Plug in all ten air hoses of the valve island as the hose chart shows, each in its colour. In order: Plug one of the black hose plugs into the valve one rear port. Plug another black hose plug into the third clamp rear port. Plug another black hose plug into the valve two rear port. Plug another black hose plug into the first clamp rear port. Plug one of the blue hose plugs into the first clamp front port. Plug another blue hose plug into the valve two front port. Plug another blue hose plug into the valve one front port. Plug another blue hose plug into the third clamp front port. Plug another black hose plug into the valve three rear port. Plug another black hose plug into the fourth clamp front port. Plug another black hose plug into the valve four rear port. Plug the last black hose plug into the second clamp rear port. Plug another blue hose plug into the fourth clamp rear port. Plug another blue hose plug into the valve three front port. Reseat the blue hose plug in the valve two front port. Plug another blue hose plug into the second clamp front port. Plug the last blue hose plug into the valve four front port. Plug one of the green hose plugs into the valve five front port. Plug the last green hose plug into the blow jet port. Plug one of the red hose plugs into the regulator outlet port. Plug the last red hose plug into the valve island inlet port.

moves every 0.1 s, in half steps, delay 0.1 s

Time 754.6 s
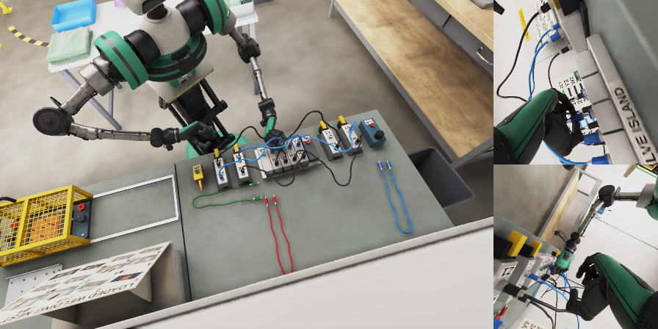C562 R442700387587526459543500590012t517528607i517566608m506543574r490540566l479539559e317645378 L516721389571520433565518574002t517466606i518442608m506455563r489457556l478458551e480699520

hold
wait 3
Lt500493497i502509495
hold
hold
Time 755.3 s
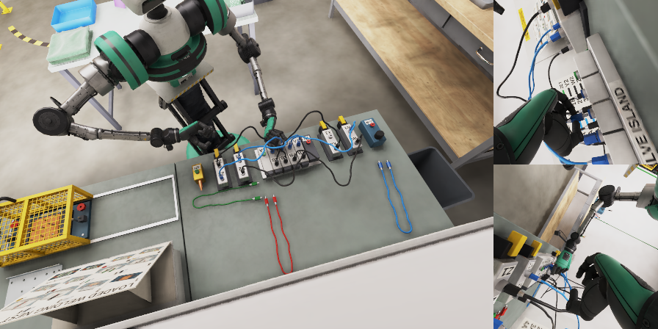C562 R442700387587526459543500590012t517528607i517566608m506543574r490540566l479539559e317645378 L516721389571520433565518574002t516466606i519442608m506455563r489457556l478458551e480699520

hold
hold
hold
hold
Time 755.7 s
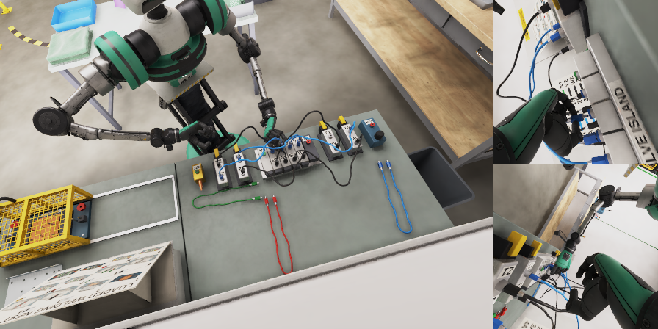C562 R442700387587526459543500590012t517528607i517566608m506543574r490540566l479539559e317645378 L516721389571520433565518574002t516465606i519442608m506455563r489457556l478458551e480699520

hold
hold
hold
L501500502
L499502503
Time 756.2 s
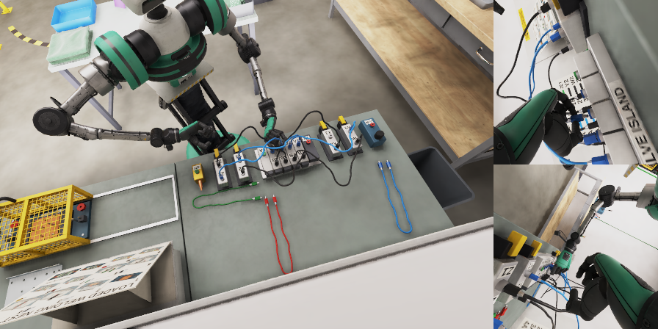C562 R442700387587526459543500590012t517528607i517566608m506543574r490540566l479539559e317645378 L516721389571520433565518574002t516465606i519442608m506455563r489457556l478458551e480699520

L499504503
L499506503
L501508502
L500508500
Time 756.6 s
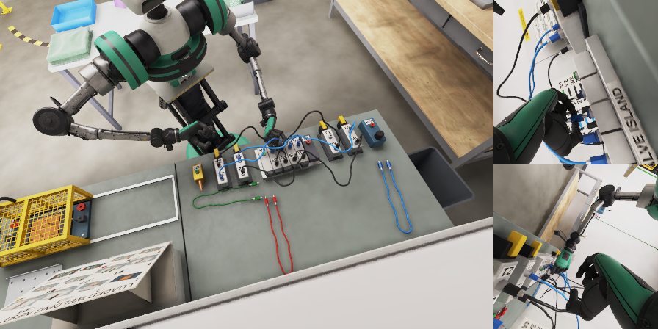C562 R442700387587526459543500590012t517528607i517566608m506543574r490540566l479539559e317645378 L516722389571520433565518574002t516465606i519442608m506455563r489457556l478458551e480699520

L500510500t502493497
L500512500t503491496i502511493
Lt503489495i502513492
L501500502t504487494i502514491
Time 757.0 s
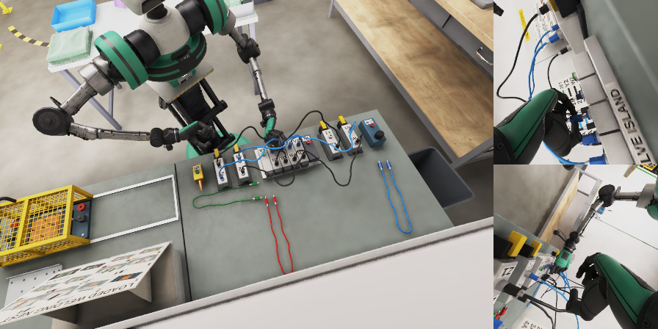C562 R442700387587526459543500590012t517528607i517566608m506543574r490540566l479539559e317645378 L515723389571519432565518574002t514465605i519442608m506455563r489457556l478458551e479699520

hold
hold
Li500512493
hold
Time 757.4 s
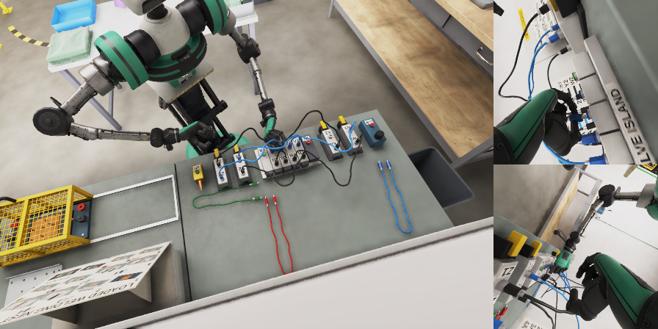C562 R442700387587526459543500590012t517528607i517566608m506543574r490540566l479539559e317645378 L516722389571520433565518574000t514463605i521444607m506455563r489457556l478458551e479699520

hold
Lt504492496i502509495m500500499
Lt503494497i501507496
hold
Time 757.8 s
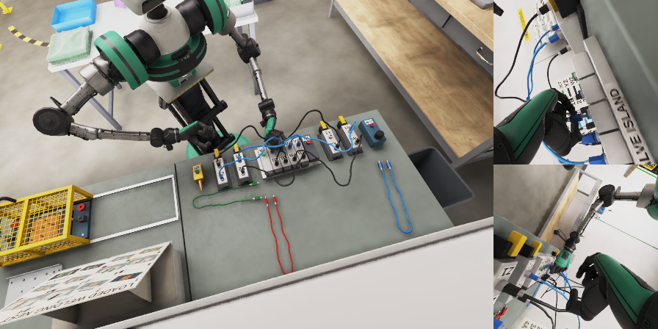C562 R442700387587526459543500590012t517528607i517566608m506543574r490540566l479539559e317645378 L516723389571520433565518574000t515464605i519444608m507455562r489457556l478458551e479699520

hold
Lm500500501
hold
hold
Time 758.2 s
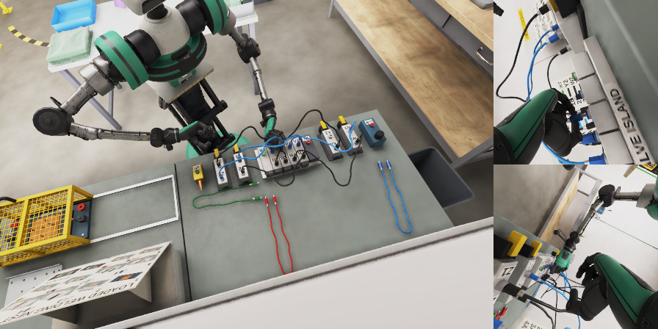C562 R442700387587526459543500590012t517528607i517566608m506543574r490540566l479539559e317645378 L516723389571520433565518574000t516465605i519444608m507455562r489457556l478458551e479699520

hold
L500496500
L500494500499500503500
L501496502495500511500
L502500503493500517500
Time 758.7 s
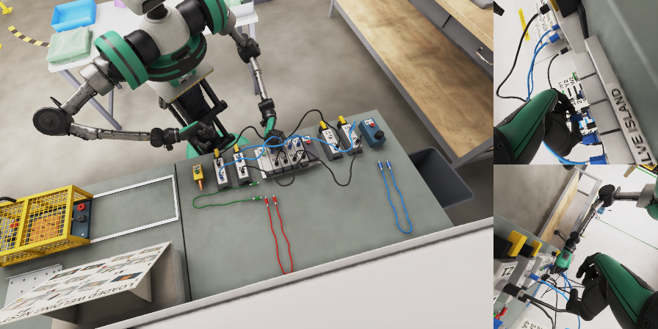C562 R442700387587526459543500590012t517528607i517566608m506543574r490540566l479539559e317645378 L516722389571521433565519574000t516465605i519444608m507455563r489457556l478458551e480699520

L502500503493500515500
L501500502
hold
hold
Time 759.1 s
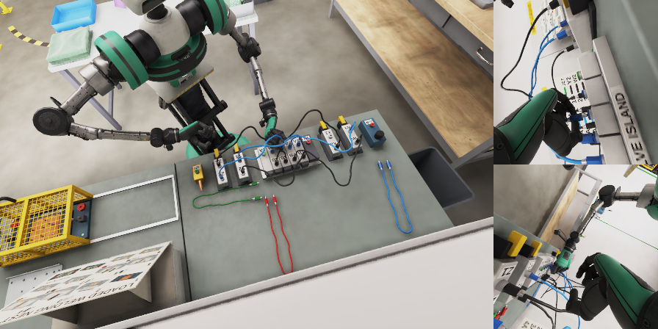C562 R442700387587526459543500590012t517528607i517566608m506543574r490540566l479539559e317645378 L516722390569524432563527573000t516465605i519444608m507455563r489457556l478458551e480699521

hold
Lt501493497i502508496
hold
L497500499
hold
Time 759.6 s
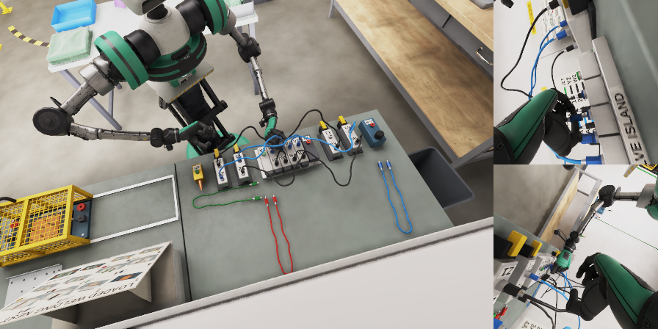C562 R442700387587526459543500590012t517528607i517566608m506543574r490540566l479539559e317645378 L516722390569524432563527573000t515464605i520444608m507455563r489457556l478458551e480699521

hold
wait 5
L499498498
L501498497
hold
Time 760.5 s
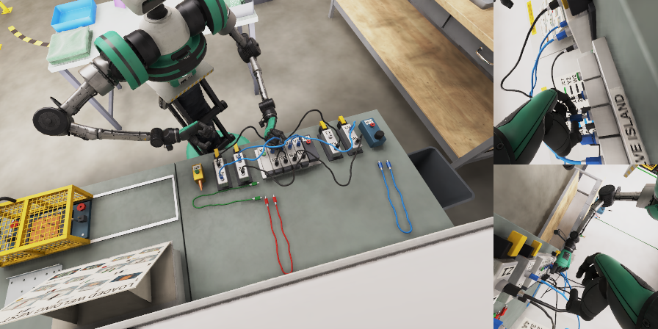C562 R442700387587526459543500590012t517528607i517566608m506543574r490540566l479539559e317645378 L515722389569524432563527573000t515464605i520444608m507455563r489457556l478458551e480699520

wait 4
L499500498
hold
L497500499
L497502499
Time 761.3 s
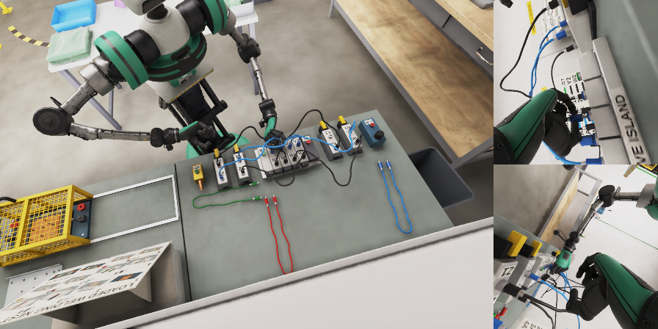C562 R442700387587526459543500590012t517528607i517566608m506543574r490540566l479539559e317645378 L515722389569524432563527573000t515464605i520444608m507455563r489457556l478458551e480699520

hold
L500504500
L500504500t504493497
L503506501
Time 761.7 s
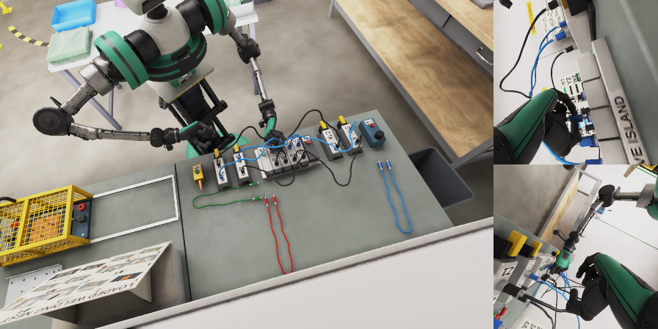C562 R442700387587526459543500590012t517528607i517566608m506543574r490540566l479539559e317645378 L515723389569524432563527573000t514464605i520444608m507455563r489457556l478458551e479699520

L503506501
L503506501t504491496i501509495
L501506502501500502500t504489495i501511494
L501506502t504488494i501512492
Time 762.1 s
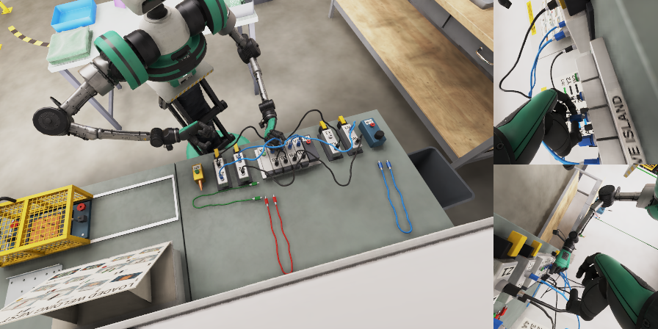C562 R442700387587526459543500590012t517528607i517566608m506543574r490540566l479539559e317645378 L515723389569523432563527573000t515464605i521444608m507455563r489457556l478458551e480699520

Lt504486493i500514491
Lt505485492i501515490
Lt505484492i503516490
hold
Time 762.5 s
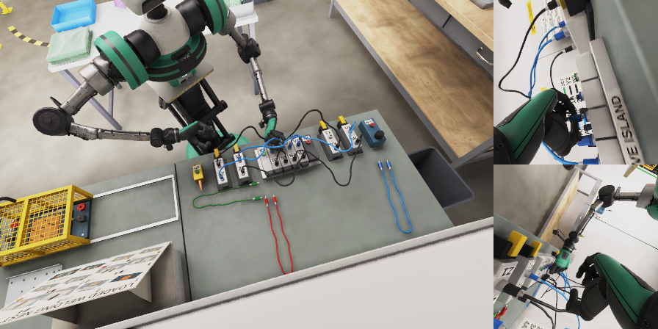C562 R442700387587526459543500590012t517528607i517566608m506543574r490540566l479539559e317645378 L515724389569524432563527573000t514464605i519444607m507455563r489457556l478458551e480699520

hold
L503504501499500503500
L504506502496500505500
L506508501497500507500
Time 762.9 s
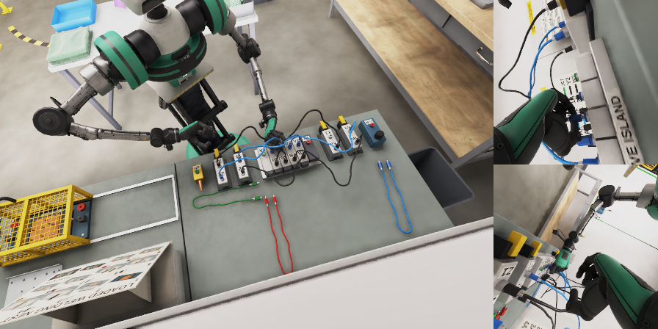C562 R442700387587526459543500590012t517528607i517566608m506543574r490540566l479539559e317645378 L516724389569525432563528573000t514464605i519444608m507455563r489457556l478458551e480699520

L506508501497500507500
L503510501
L503512501
L501512502
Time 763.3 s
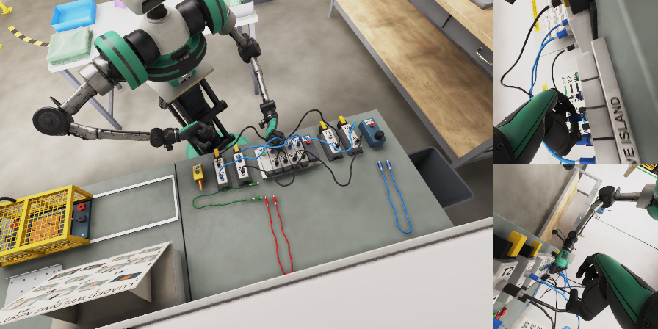C562 R442700387587526459543500590012t517528607i517566608m506543574r490540566l479539559e317645378 L516724389568525431562532572000t514463605i519444608m507455563r489457556l478458551e480699519

L503512501
hold
L503512501
hold
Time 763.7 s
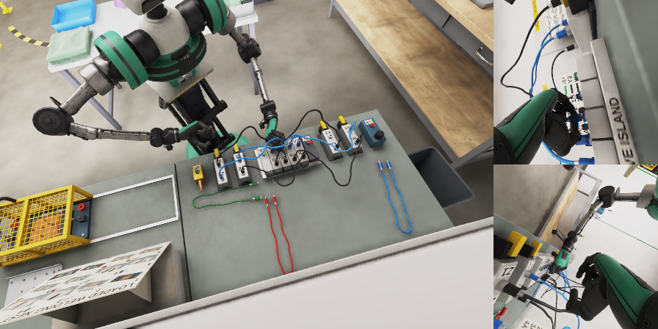C562 R442700387587526459543500590012t517528607i517566608m506543574r490540566l479539559e317645378 L516725389568525431562532572000t514463605i519444608m507455563r489457556l478458551e480699519

hold
L501514502
L504520502
L504524502
L504524502
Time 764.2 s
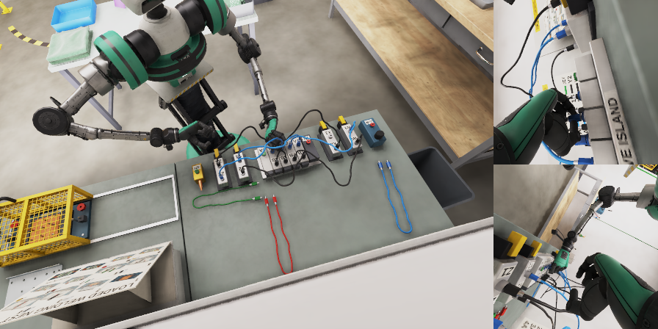C562 R442700387587526459543500590012t517528607i517566608m506543574r490540566l479539559e317645378 L516726389568525431562532572000t513463605i519444608m507455563r489457556l478458551e480699519

L503524501
L504522502
L504524502
L504526502
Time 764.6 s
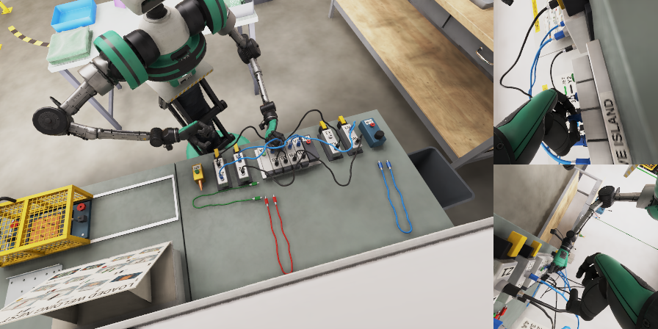C562 R442700388587526459543500590012t517528607i517566608m506543574r490540566l479539559e317645378 L516726389568525431562532572000t513462604i519444608m507455563r489457556l478458551e480699519

L504528502
L504530502
hold
hold
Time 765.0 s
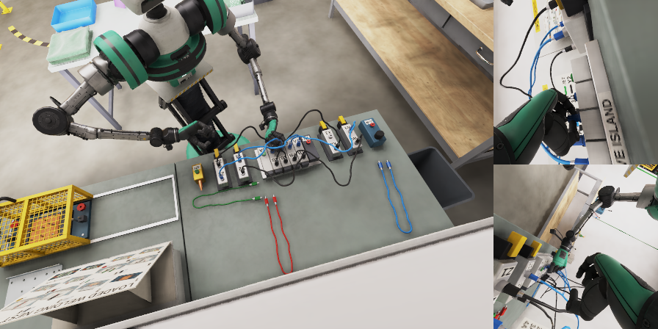C562 R442700388587526459543500590012t517528607i517566608m506543574r490540566l479539559e317645378 L516727389568524431562532572000t511462604i519444608m507455563r489457556l478458551e480699518

hold
L504524502
L504518502
L504512502
L504508502
L504502502
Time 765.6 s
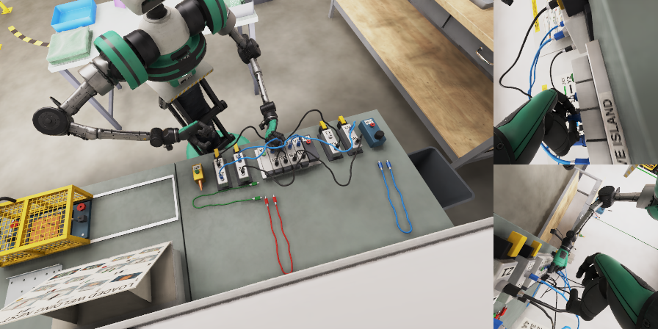C562 R442700387587526459543500590012t517528607i517566608m506543574r490540566l479539559e317645378 L516726389568525431562532572000t512462604i519444608m507455563r489457556l478458551e480699519

L504498502
L504492502
L504488502
L504486502
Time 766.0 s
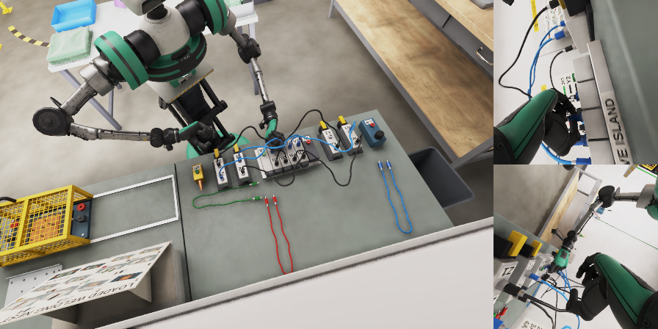C562 R442700387587526459543500590012t517528607i517566608m506543574r490540566l479539559e317645378 L516726389568526431562531573000t514463605i519444608m507455563r489457556l478458551e480699519

L503486501
hold
hold
L503492501t502492496i502509495
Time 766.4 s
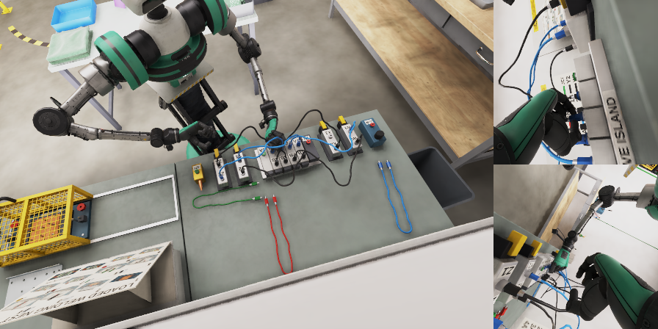C562 R442700387587526459543500590012t517528607i517566608m506543574r490540566l479539559e317645378 L516726389568526431562531573000t515463605i519444608m507455563r489457556l478458551e480699520

L503494501t499500500i500501500
Lt500501500i500499500
L501494502t500501500i499499500
L494490509t500502500i500499499
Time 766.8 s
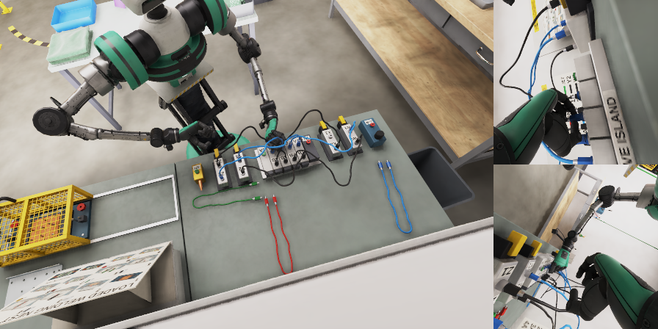C562 R442700387587526459543500590012t517528607i517566608m506543574r490540566l479539559e317645378 L516725389568525431562531572002t515465605i518441609m507455563r489457556l478458551e480699520

L484488519t500503501i500499499
L477484526t500507500i499493498m500501504r500502504l501502502
L477480526t502507501i499493497m500501506r500501503l500501502
L479476522t502504500m500500506r500502507l500501504
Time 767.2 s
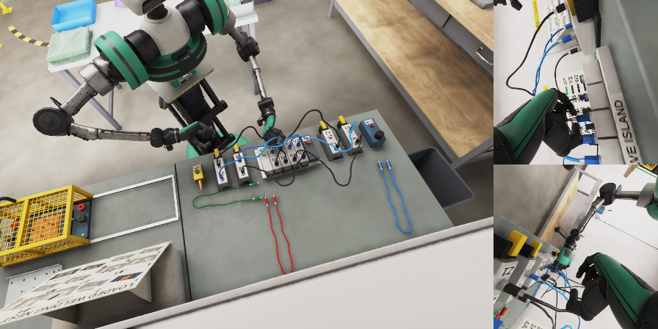C562 R442700387587526459543500590012t517528607i517566608m506543574r490540566l479539559e317645378 L512722393568526431562531572011t515471606i518435608m507456566r490458558l478459552e478699525

L484474516i500499500m500500506r500500504l500501503
L490484510t501499500m500500505r500501503l501502504
Lm500501504r500500502l501502503
Lr500500502l501501504
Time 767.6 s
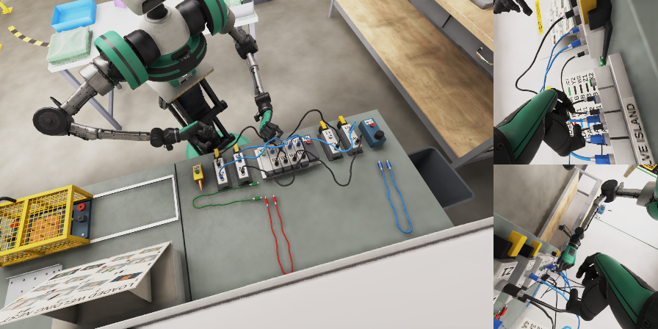C562 R442700387587526459543500590012t517528607i517566608m506543574r490540566l479539559e317645378 L510718396568526431562531572012t517472606i517434608m507456573r490459563l478461557e476699528

Lm500500501r500500502l501500502
Lr500500502l500500502
L499500503501502497500t501498500i500502500m500500501r500501502
L498500511504508492500t501497499i501504499m499500500r500501501
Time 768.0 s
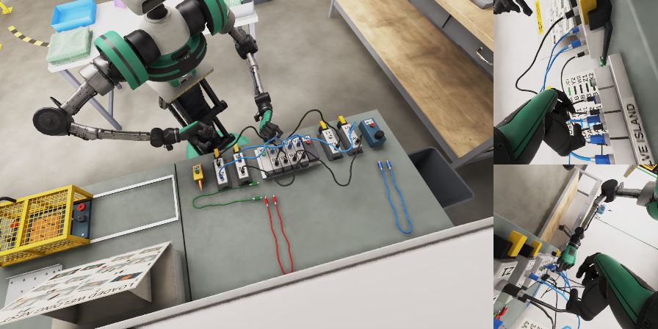C562 R442700387587526459543500590012t517528607i517566608m506543574r490540566l479539559e317645378 L510718396568525431562531572011t517471606i518434608m507456574r490459565l479461559e477699528

L501500519507516485500t500498500i500502500m500500501r500501501
L504498524508522480500t500498499i500502499m499500500
L509500523508524477500t501493498i501506498m500500497r500500498l501499498
L513502518510526476500t500501500i500501500m500499500r501500500l501500500
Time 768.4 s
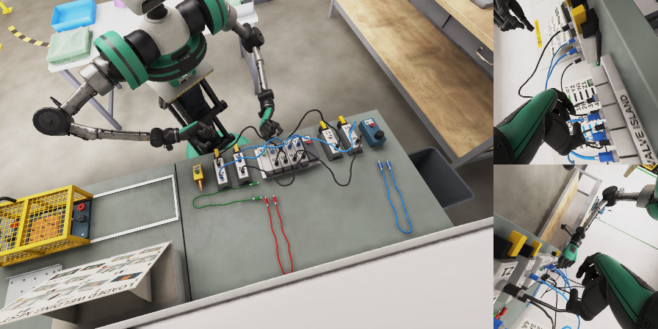C562 R442700387587526459543500590012t517528607i517566608m506543574r490540566l479539559e317645378 L510718400561521424574518565005t518467605i518438607m506457573r490460566l479461559e488690533

L517502515510526476500t500498499i500504499m500500499r500500499l500500499
L521502512510526476500t499503502i499498502m500500502r500500501l500500501
L525506505506528481500
L534514493502532489500
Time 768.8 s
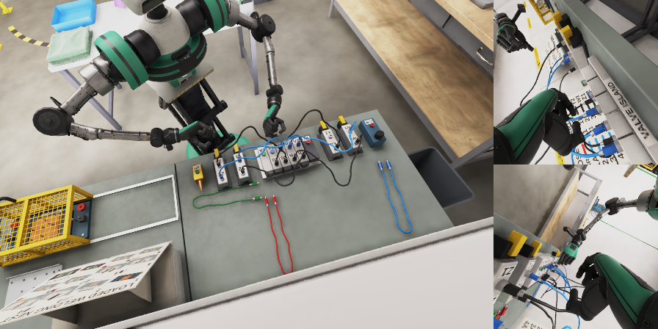C562 R442700387587526459543500590012t517528607i517566608m506543574r490540566l479539559e317645378 L514719402550517415586502551005t517468606i518439608m506457574r490460566l479461559e501677531

L539520485499532496500
L535520480499526498500
L527516479499520498500
L520512484499514498500
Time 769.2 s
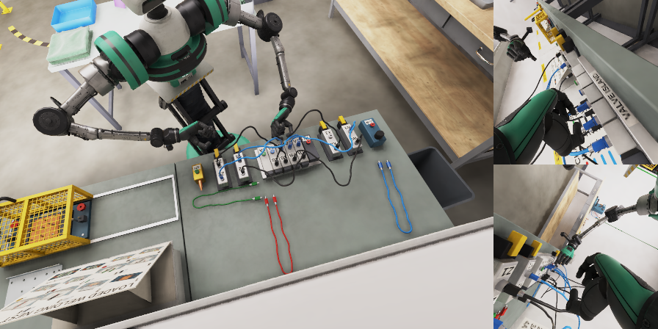C562 R442700387587526459543500590012t517528607i517566608m506543574r490540566l479539559e317645378 L520723398533515407594500534006t517468606i518438608m506457574r490460566l479461559e506673521

L512506489
hold
hold
hold
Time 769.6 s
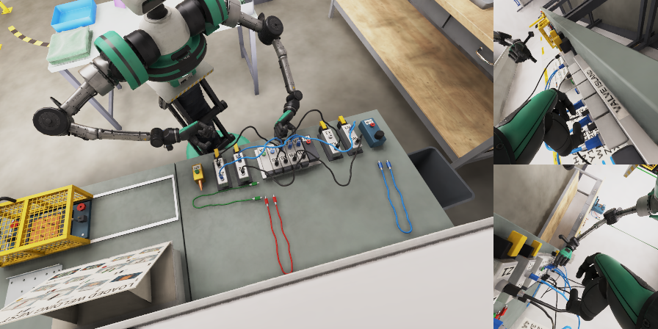C562 R442700387587526459543500590012t517528607i517566608m506543574r490540566l479539559e317645378 L521724397531514406595500531006t517468606i518438608m506457574r490460566l479461559e506673518

L503502501498500501500
L506504498498502501500
L507506495
L508506494
L506504491
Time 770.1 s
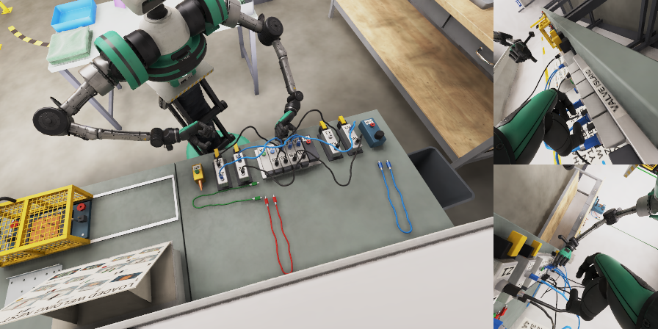C562 R442700387587526459543500590012t517528607i517566608m506543574r490540566l479539559e317645378 L522724396530514405595501530006t517468606i518438608m506457574r490460566l479461559e506674516

L505502489
L502500489
L505500489
L504498488
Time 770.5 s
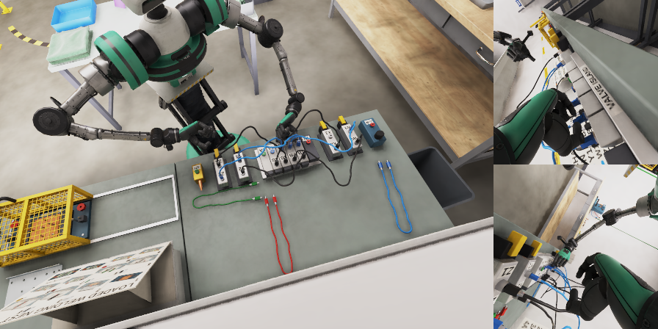C562 R442700387587526459543500590012t517528607i517566608m506543574r490540566l479539559e317645378 L523725394530514406595500530006t517468606i518438608m506457574r490460566l479461559e506675513

L504498488
L503500491
hold
Lt501500500
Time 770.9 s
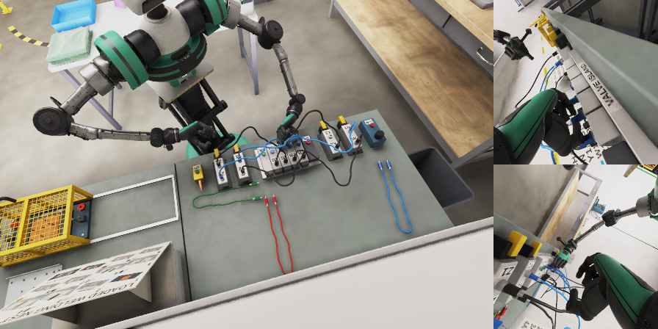C562 R442700387587526459543500590012t517528607i517566608m506543574r490540566l479539559e317645378 L524725392530514406595500530006t517468606i518438608m506457574r490460566l479461559e506675512

hold
hold
hold
hold
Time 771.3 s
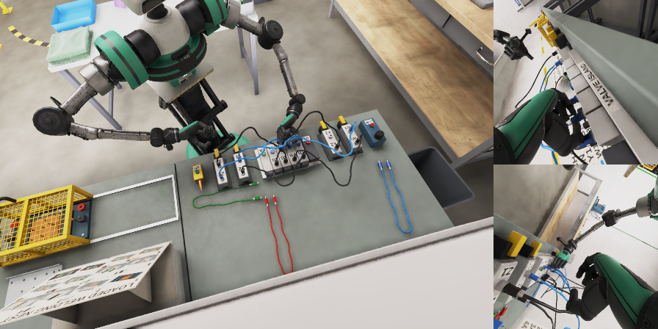C562 R442700387587526459543500590012t517528607i517566608m506543574r490540566l479539559e317645378 L524725392530514406595500530006t517468606i518438608m506457574r490460566l479461559e506675512

hold
hold
hold
Lt502500501
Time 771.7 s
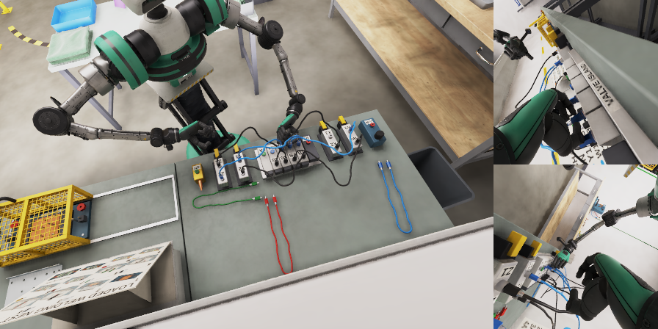C562 R442700387587526459543500590012t517528607i517566608m506543574r490540566l479539559e317645378 L524725392530514406595500530006t517468606i518438608m506457574r490460566l479461559e506675512

hold
Li500501500
L499500496t500495500i500505500
L498498494i501505500
Li500501499
Lt500500499i500502499
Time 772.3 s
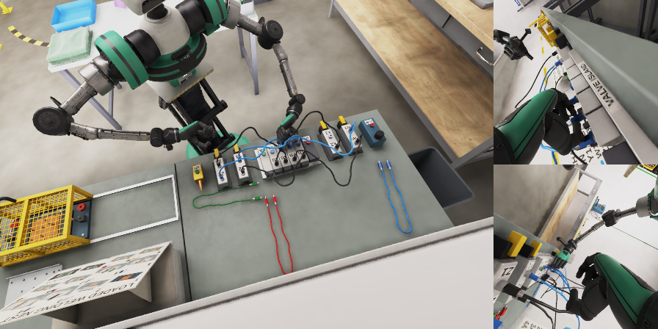C562 R442700387587526459543500590012t517528607i517566608m506543574r490540566l479539559e317645378 L524725392530514406595500530003t518466608i518441609m506457574r490460566l479461559e506675512

Lt500497497i501505497m500500499r500500499l500500499
Lm500500498r500500498l500500498
Lt501495497i501506497m500500497r500500497
Lm500500497l500500498
